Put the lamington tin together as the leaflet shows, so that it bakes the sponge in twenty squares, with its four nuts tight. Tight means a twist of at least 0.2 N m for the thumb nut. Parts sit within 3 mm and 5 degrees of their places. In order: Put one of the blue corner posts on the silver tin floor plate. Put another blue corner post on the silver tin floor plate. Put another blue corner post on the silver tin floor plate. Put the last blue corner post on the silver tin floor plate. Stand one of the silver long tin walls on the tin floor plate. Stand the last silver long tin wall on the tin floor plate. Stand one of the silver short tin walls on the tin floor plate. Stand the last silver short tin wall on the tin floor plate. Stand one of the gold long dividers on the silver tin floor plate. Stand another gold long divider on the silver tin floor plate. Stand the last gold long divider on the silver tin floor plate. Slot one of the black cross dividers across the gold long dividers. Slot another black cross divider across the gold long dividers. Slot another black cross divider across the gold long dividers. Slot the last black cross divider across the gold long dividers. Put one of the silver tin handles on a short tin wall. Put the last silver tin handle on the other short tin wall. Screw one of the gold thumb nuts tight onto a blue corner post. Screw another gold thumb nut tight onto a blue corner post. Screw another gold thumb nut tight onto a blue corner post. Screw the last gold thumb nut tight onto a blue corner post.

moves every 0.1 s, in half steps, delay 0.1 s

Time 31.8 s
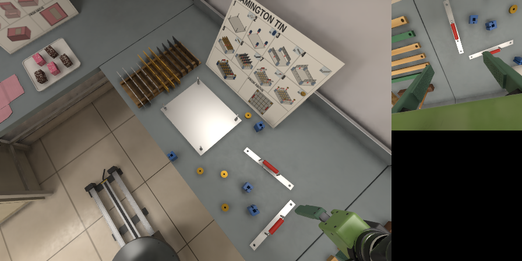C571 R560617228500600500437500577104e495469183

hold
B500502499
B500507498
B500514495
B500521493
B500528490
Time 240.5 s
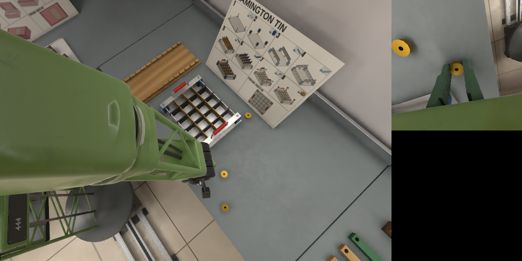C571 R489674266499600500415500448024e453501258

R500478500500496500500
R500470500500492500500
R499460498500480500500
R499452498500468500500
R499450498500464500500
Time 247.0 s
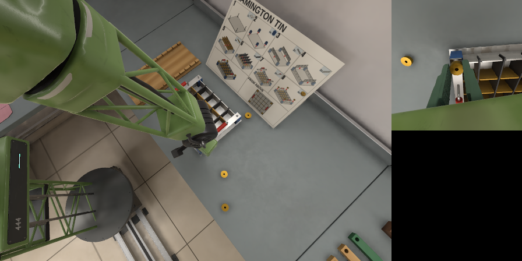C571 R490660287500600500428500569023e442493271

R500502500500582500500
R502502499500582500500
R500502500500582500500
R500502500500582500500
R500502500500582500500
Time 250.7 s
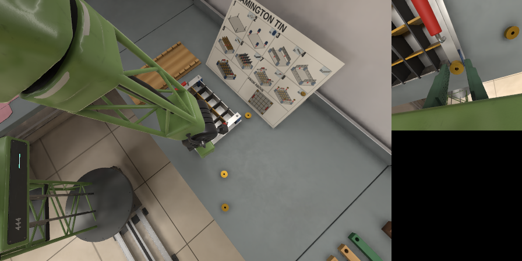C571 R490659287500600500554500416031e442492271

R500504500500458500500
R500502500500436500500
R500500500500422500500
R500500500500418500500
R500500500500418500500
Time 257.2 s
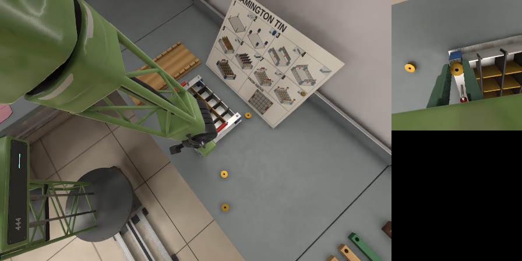C571 R490660287500600500445500584023e442493271

R503500501500582500500
R503500501500584500500
R502500499500584500500
R502500499500584500500
R502500499500584500500
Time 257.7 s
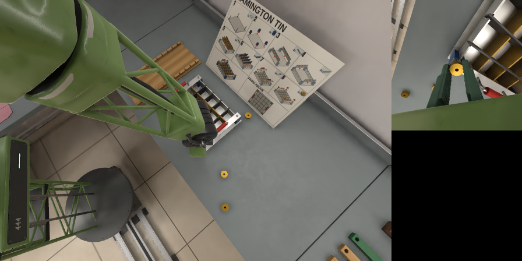C571 R490660287500600500519500598023e442493271

R502500499500584500500
R502498499500584500500
R502498499500584500500
R502498499500582500500
R502498499500582500500
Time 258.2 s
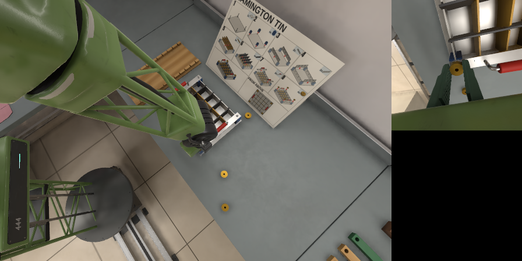C571 R490660287500600500578500563023e442493271

R501498497500584500500
R501498497500584500500
R501498497500584500500
R501498497500584500500
R501498497500584500500
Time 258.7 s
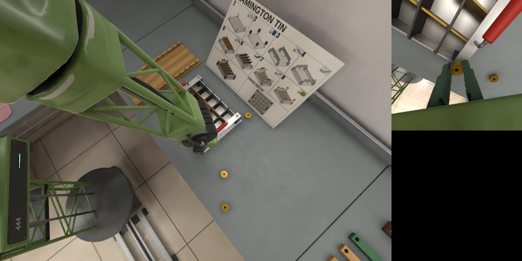C571 R490660287500600500600500490023e442493271

R501498497500584500500
R501498497500582500500
R499498498500578500500
R499498498500570500500
R499498498500550500500
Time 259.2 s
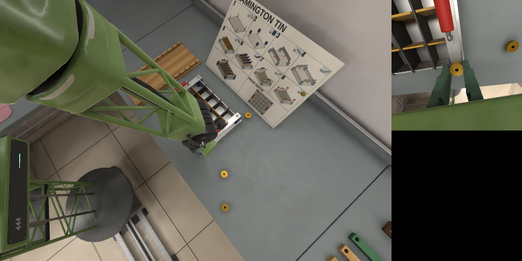C571 R490660287500600500562500421023e442493271

R499498498500524500500
hold
hold
R499498498500498500514
R499498498500498500508
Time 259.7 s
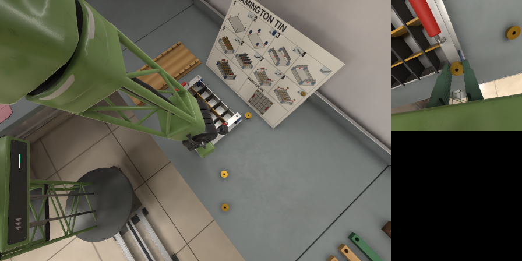C571 R490660287500600500553500415025e442493271

hold
hold
R500500500500498500500
R500502500500484500500
R500502500498466501500
R500502500498446501500
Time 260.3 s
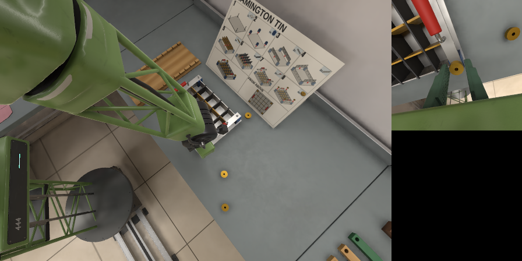C571 R490660287500600500560500420031e442493271

R500500500500428500500
R500500500500420500500
R500500500500418500500
R500500500500418500500
R502500499500418500500
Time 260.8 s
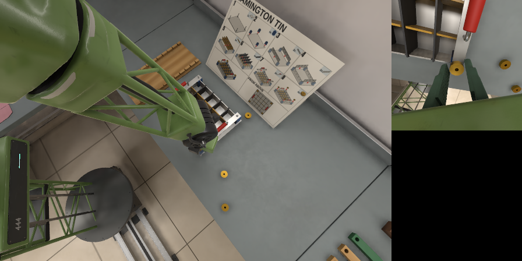C571 R490660287500600499597500476031e442493272

R500500500500420500500
R500500500500420500500
R500500500500418500500
R500500500501418502500
R500500500501418502500
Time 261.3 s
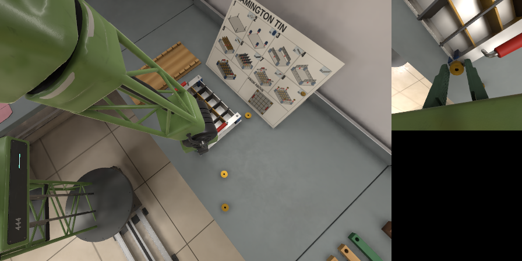C571 R490660287500600500587500549031e443493271

R500500500500418500500
R500500500500418500500
R500500500500420500500
R500500500500420500500
R500500500500418500500
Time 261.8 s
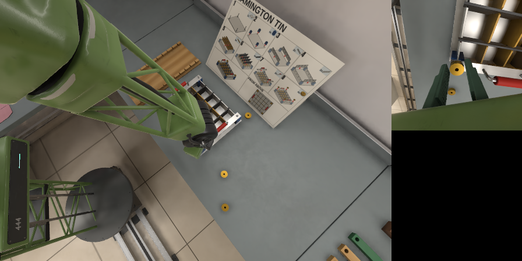C571 R490660287500600500537500593031e443493271

R500500500500418500500
R500500500500418500500
R500500500500418500500
R500500500500418500500
R500500500500420500500
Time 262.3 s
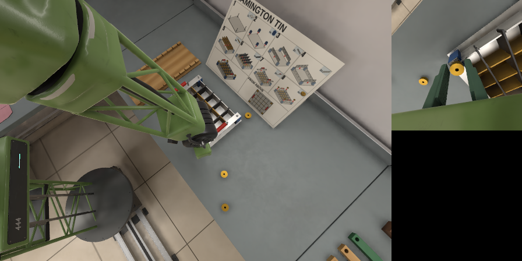C571 R490660287500600500462500593031e442493271

R500500500500420500500
R500500500500418500500
R500500500500418500500
R500500500500418500500
R500500500500418500500
